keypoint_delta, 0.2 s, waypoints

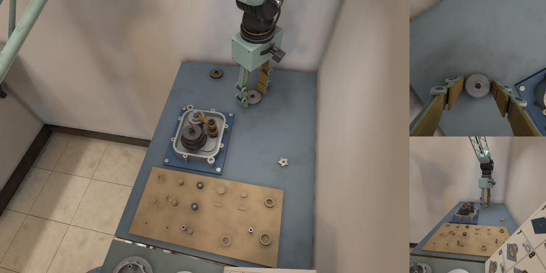R 95 703 604, 1 100 0, -78 0 -62, 72. Camera 733, -8 84 53, 100 10 0

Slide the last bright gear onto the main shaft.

R500500500493500494507500505
